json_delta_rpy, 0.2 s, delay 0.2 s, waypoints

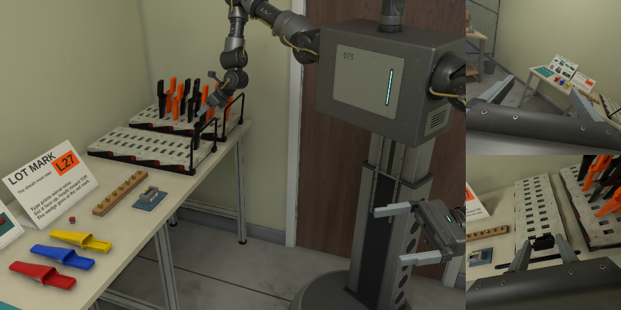R 255 -662 225, 36 -63 -69, -87 -49 0, 49. L 468 337 336, 84 -53 -7, -52 -84 16, 110. Base. Camera 1074 658 871, -51 -71 -49, -80 60 -4

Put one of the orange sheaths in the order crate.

{"right": {"position": {"x": -0.2, "y": -1.8, "z": 21.0}, "rotation": {"roll": 0.0, "pitch": -0.3, "yaw": 0.3}}, "left": {"position": {"x": -0.4, "y": -0.1, "z": 0.3}}}
